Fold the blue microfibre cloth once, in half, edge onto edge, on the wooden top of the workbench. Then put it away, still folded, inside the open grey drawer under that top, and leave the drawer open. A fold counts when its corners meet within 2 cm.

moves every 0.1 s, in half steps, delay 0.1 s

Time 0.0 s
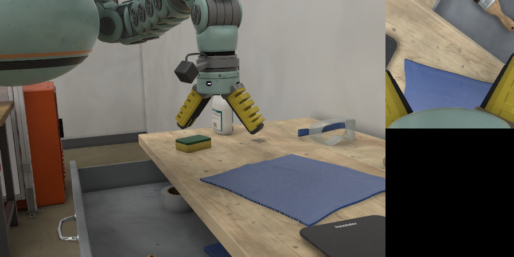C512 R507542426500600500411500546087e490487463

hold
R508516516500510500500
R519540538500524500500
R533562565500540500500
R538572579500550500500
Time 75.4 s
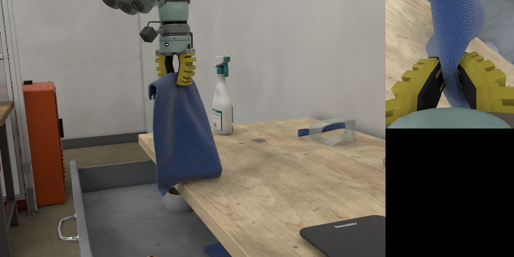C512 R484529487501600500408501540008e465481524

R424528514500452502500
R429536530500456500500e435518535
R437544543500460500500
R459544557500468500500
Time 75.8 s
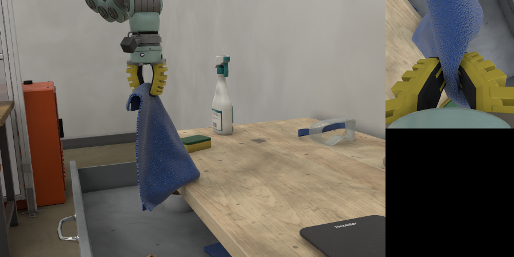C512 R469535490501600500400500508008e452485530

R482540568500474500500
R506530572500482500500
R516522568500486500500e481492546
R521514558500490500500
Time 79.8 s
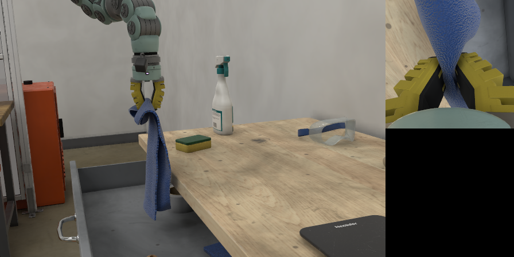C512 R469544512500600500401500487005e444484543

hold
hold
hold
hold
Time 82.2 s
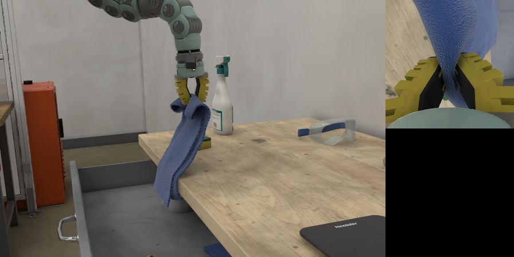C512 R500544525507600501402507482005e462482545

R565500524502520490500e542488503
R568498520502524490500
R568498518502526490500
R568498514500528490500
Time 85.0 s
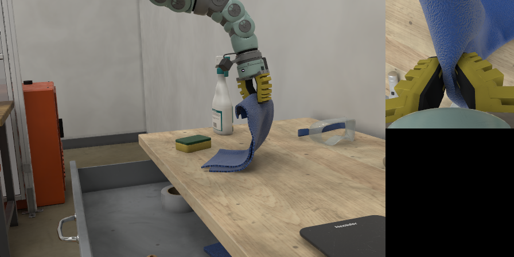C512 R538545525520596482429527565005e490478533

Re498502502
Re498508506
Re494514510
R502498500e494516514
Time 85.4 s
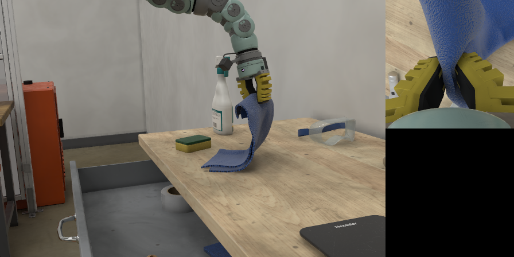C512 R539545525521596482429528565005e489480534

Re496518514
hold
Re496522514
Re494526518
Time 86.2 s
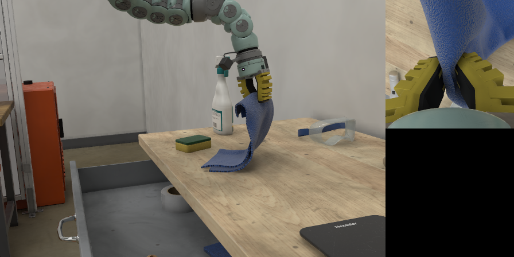C512 R538545524521596482429527565005e487488540

R502498500e502526514
Re502524514
Re502522512
Re504518510
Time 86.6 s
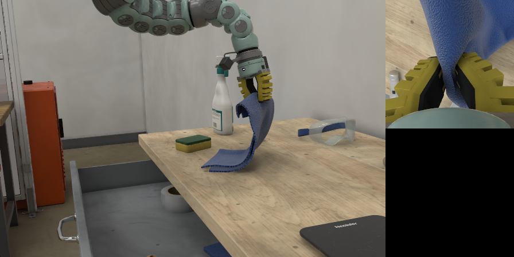C512 R538544525520596482429527565005e487493543

Re504518510
Re504520510
Re504518510
Re506516508
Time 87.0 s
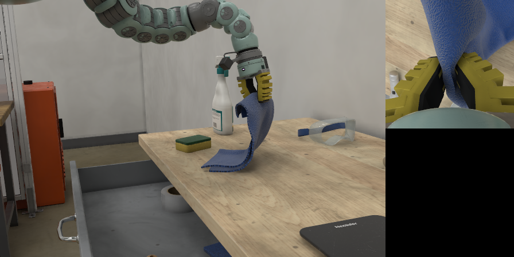C512 R538545525520596482429527565005e488497545

R502500498e506518508
Re508518506
Re508518506
Re508520508
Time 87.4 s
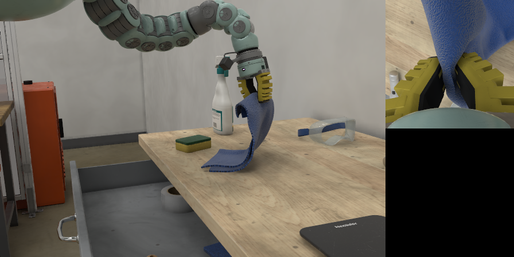C512 R538545524520596482429527565005e489501546

Re508520508
Re506512502
R502502500498502500500
hold
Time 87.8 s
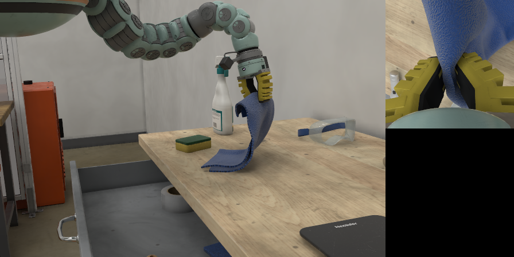C512 R538545525520596482429527565005e490503547

Re502508500
hold
hold
hold
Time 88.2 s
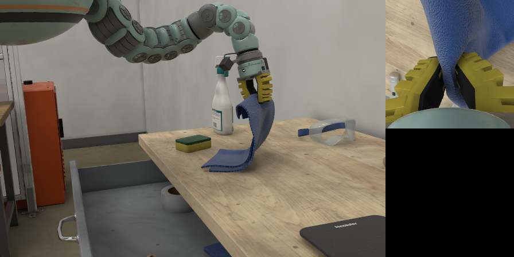C512 R538545524520596481429528565005e490504548

hold
hold
hold
hold
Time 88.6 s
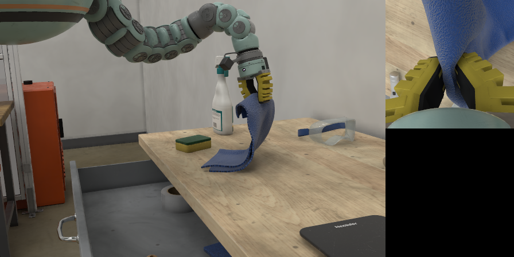C512 R538545525520596481429528565005e490504547

R504500482500510500500
R511502464500520498500
R515502448500526498500
R513506444500530500500
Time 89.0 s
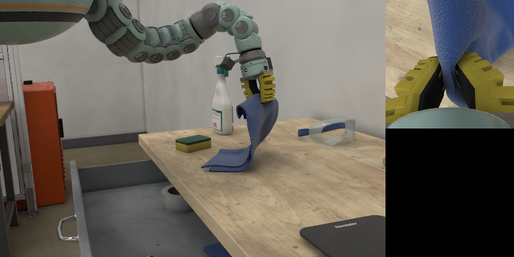C512 R540545519519596479437528572005e493505543

R512508434500534500500
R510512430500536498500
R508512424498536498500
R506516426498532498500
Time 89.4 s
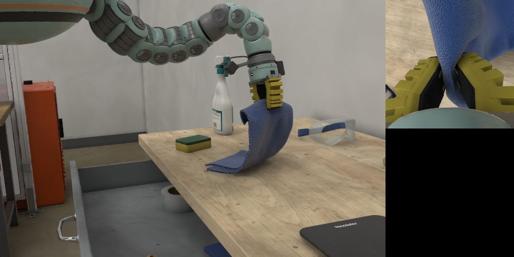C512 R543547504513596474456529585005e499506532

R502524428498528498500
R498534432500522498500
R496536434500520498500
R493540436498518498500
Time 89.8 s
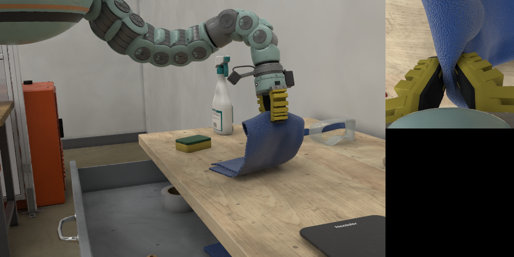C512 R543553490509595472471530591005e501510520

R495542438498514498500
R493542438500512498500
R495542438500506498500
R495544440500498498500e491508444
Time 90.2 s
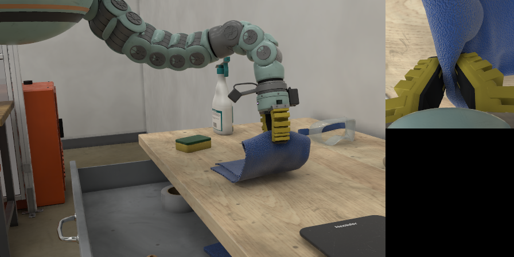C512 R542562477507595470479531593005e500513509

R493544442
R493544444500496498500
R495542450500496498500
R497536456500496498500
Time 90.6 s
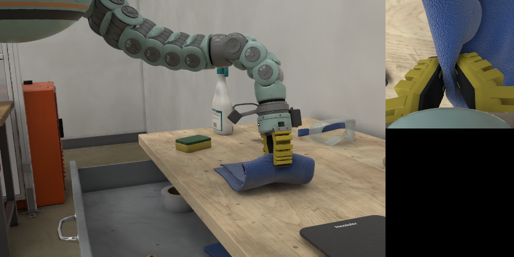C512 R540571465507595470477531592005e499514497

R497532464500496498500
R499526470
R496516484
hold
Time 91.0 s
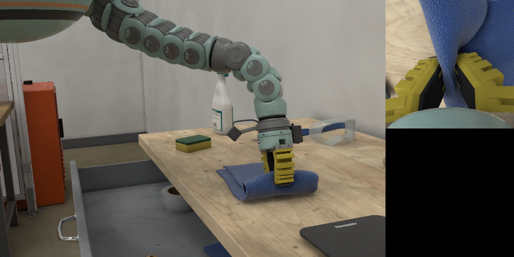C512 R539577459508595470475531592005e500512490

hold
R502500498
hold
hold
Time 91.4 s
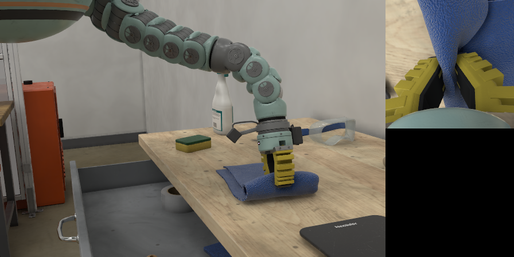C512 R540577459508595470475531592005e500512490

hold
hold
R500498500500498500540
R500500500500498500540
R500500500500500500540
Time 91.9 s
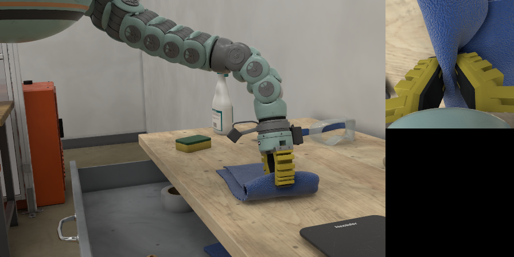C512 R540577459509595471474531592005e500512490

R500500500500502500540
R500498500500502500540
R500500500500500500540
R500500500500500500540
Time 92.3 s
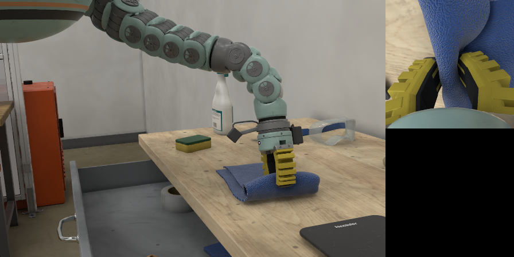C512 R540577459508595470475531592026e500512490

R500500500500500500540
R500500500500500500540
R500500500500500500540
hold
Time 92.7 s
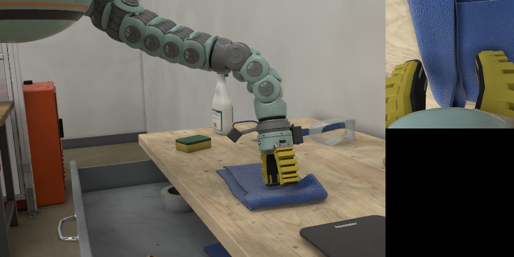C512 R540577459508595471475531592060e500512490

hold
hold
hold
hold
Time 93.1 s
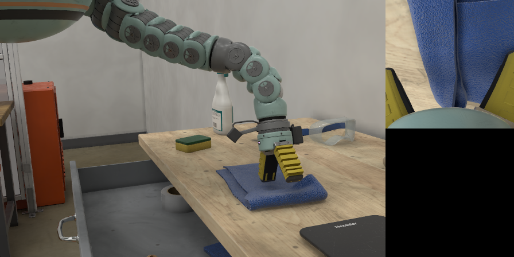C512 R540577459508595470475531592087e500512490

hold
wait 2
R498508502
R498516504
R498520504
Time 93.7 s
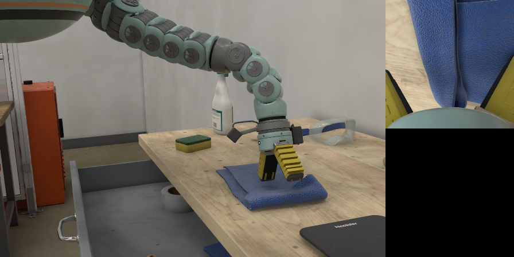C512 R539578459508595471475531592087e500512490

R502516502
hold
R500504502
hold
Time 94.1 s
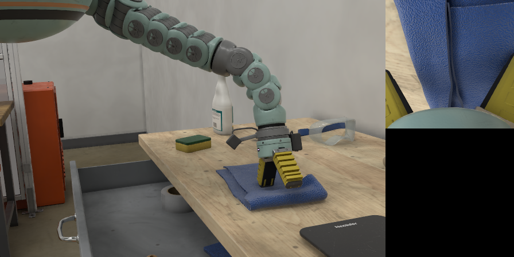C512 R540580460508595470475531592087e501512489

hold
R500504500
R500506500
hold
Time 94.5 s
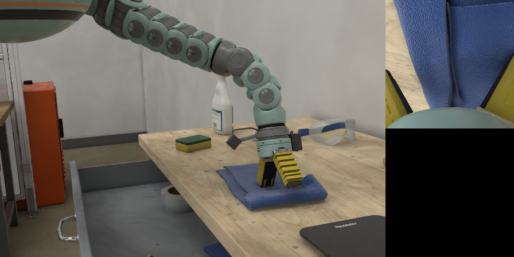C512 R540581460508595471475531592087e502511489

R498504500
hold
hold
R494506516
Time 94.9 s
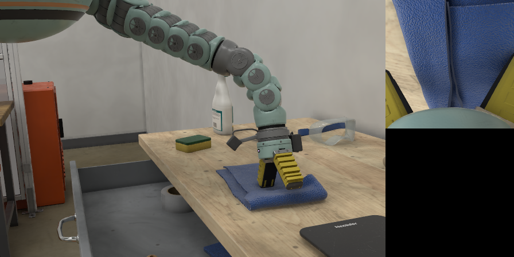C512 R540581460508595471475530592087e502511489

R489506534498500500500e473532531
R483506552e467544553
R481504560
R479506564
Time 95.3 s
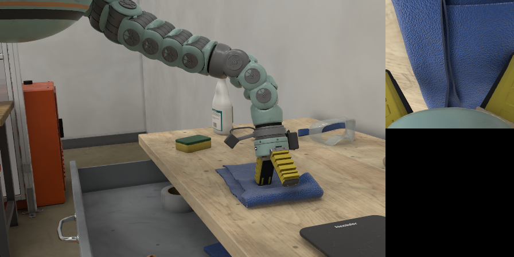C512 R538581467509595471474531592087e496518498

R477506563
R477504563
R477504561
R481504552
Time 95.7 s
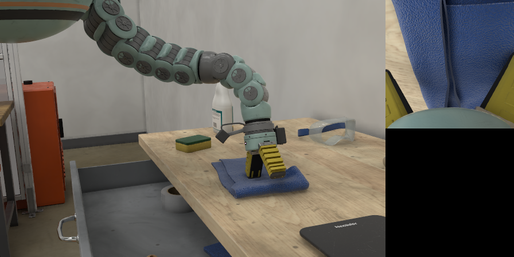C512 R534581479509595471475530592087e492523513

R483502542498500502500
R489492526
R494480510
R500482498
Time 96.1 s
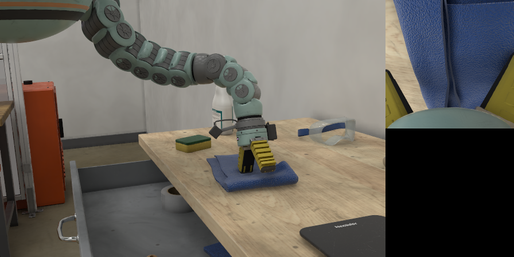C512 R531580486508595471475530592087e490524520

R500492500
hold
hold
R500502496
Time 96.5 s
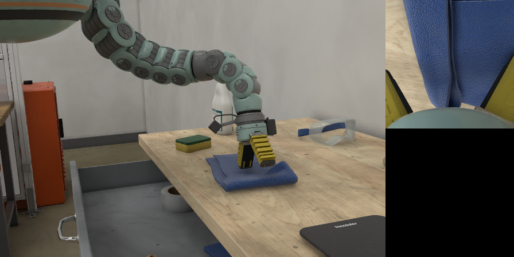C512 R531578486508595470475531592087e490523520

R502506484
R505510470
R507510460
R507506460
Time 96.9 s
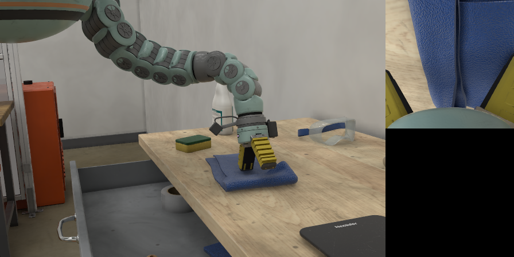C512 R532580482508595470475531592087e491523515

R507502460
R507500460
R509498458
R507500460
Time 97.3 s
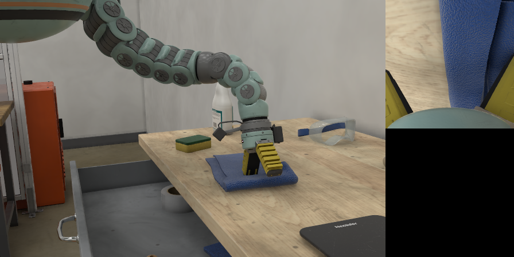C512 R533580474508595470475531592087e493522506

R507498462
R509494458
R509494460
R507488460
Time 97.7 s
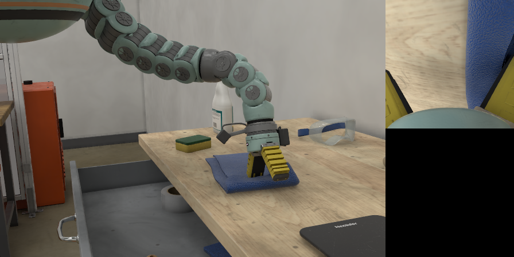C512 R535580466508595470474531592087e495518497

R505474470e503474470
R505458478
R504448488
R502448500
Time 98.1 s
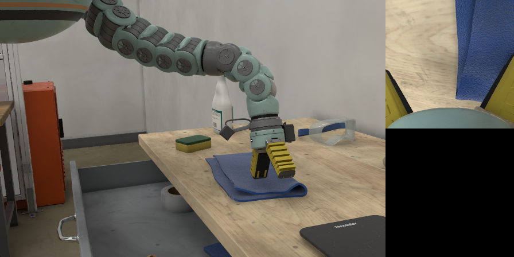C512 R536573460508595470475531592087e496514494

R500450508
R500452510
R498472510
R498490506
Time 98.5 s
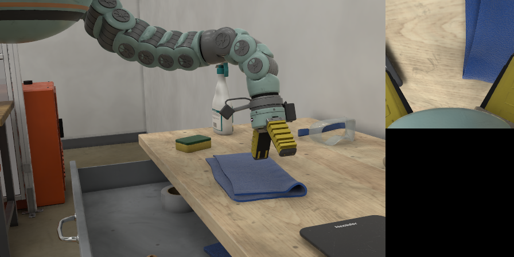C512 R536563461509595470475531592087e496512498

hold
hold
R491500538504524496492
R480502574506548494483
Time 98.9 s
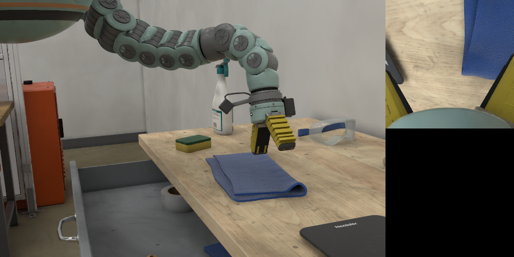C512 R536562462508595470476531592087e496512501

R476504597510560494500
R476502591508562494474
R476500591508564494500
R476502591510564492474
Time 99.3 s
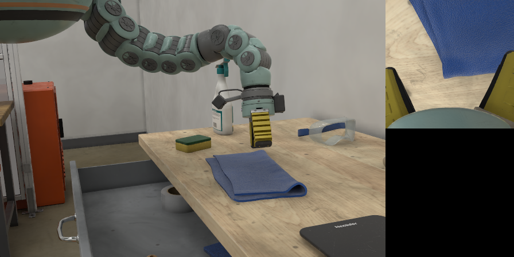C512 R531562480502597474517525595075e495515517

R476504587510562492500
R478504586510562494481e487492560
R478504586510562494500e485488558
R478502584510562494489
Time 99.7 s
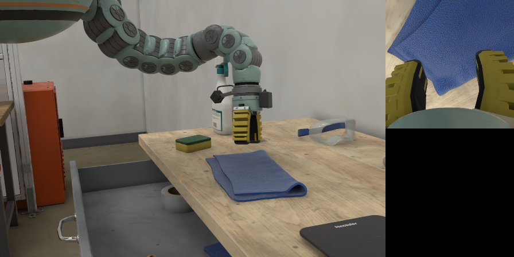C512 R526563498497598482557516580046e492514530

R478502582508562494500
R478504582508562494490
R476510587510562492500
R476514593510560492500e463506555
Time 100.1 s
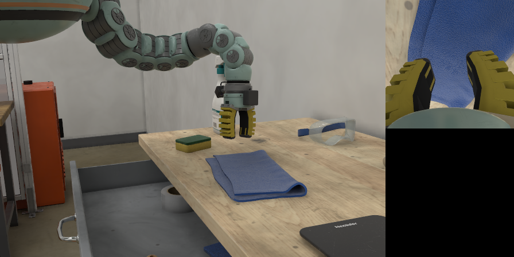C512 R521564515496599490587509549034e487513541

R476526601510558492500e457518553
R474540601508556494500e453522549
R476546589508552494500e455522539
R480538574506544494500e463518529
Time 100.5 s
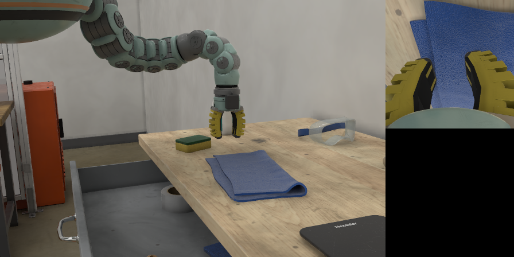C512 R516570535498600497599502511034e478517551

R489524542504526496500e476512515
hold
hold
hold
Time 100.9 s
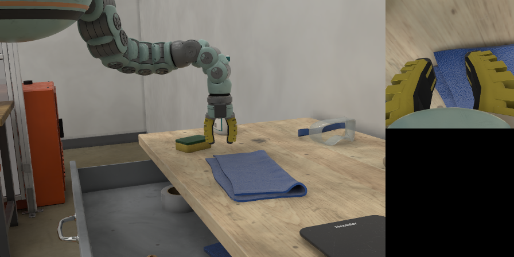C512 R514574543500600500600500495034e475518553

R500516502
R502532504
R500540504
R502534500
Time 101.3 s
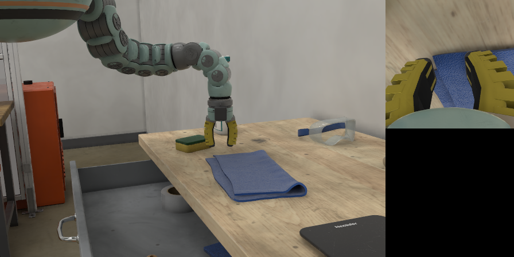C512 R514579543499600500600501496034e475521552

R500528500
R500522500
R500512502502500498497
R500504500
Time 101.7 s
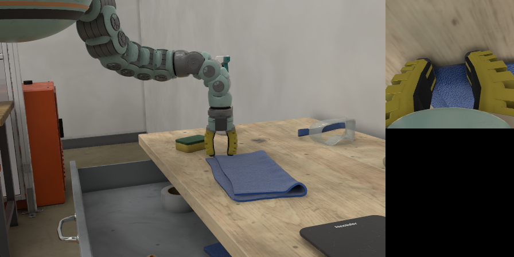C512 R515584543500600500600500496033e475523550

hold
hold
hold
hold
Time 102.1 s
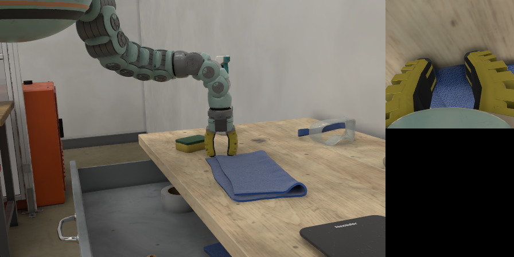C512 R515584543501600500600499495032e475523550

hold
R498504500500500502490
R498504500500500502490
R498504500500500500490
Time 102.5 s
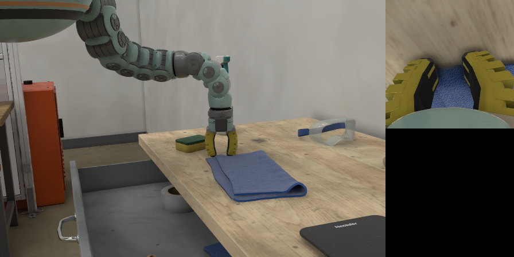C512 R515584543500600500600500495025e475523550

R498504498500500500490
R496504498500500502490
R496504498500500502490
hold
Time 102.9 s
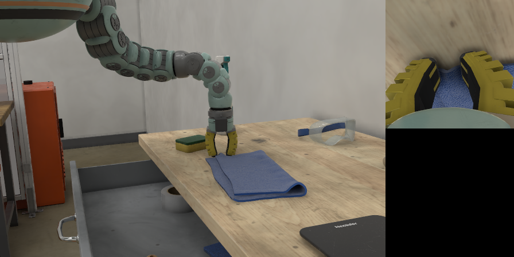C512 R515584543500600500600500495021e475523550

R498504500500500500490
R498504500500500500492
R498502500500500502492
R498502500500500502492
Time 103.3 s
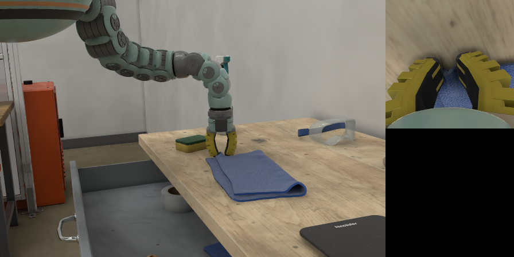C512 R515584543500600500600500495014e475523550

R498504498500500500493
R498504498500500500495
R498502498500500502495
R498502498500500502495
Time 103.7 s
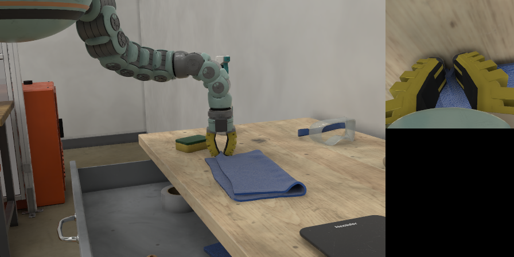C512 R515584543500600500600500496010e475524550

hold
hold
hold
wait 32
R500492496
